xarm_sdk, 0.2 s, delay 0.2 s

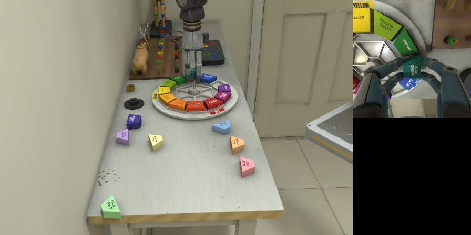R 890 51 51, 0 0 -100, 83 -56 0, 33, tips 19 -25 146, 18 24 146, -18 24 146, -18 -25 146. Base. Camera 14 685 550, 71 -45 -54, -56 -83 -5
arm.set_servo_cartesian([889.6, 50.7, 51.1, 180.0, -0.3, 55.9])
arm.set_gripper_position(224)
arm.move_thumb(18.6, -25.1, 146.2)
arm.move_index(18.4, 24.2, 145.9)
arm.move_middle(-18.4, 24.4, 145.7)
arm.move_ring(-18.4, -24.5, 145.9)
base.move(0.0, 0.0, 0.0)

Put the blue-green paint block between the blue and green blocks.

arm.set_servo_cartesian([888.7, 51.4, 46.2, 179.8, -0.4, 56.0])
arm.set_gripper_position(126)
arm.move_thumb(18.5, -17.7, 144.4)
arm.move_index(18.4, 13.1, 142.8)
arm.move_middle(-18.4, 14.6, 142.9)
arm.move_ring(-18.4, -13.6, 143.1)
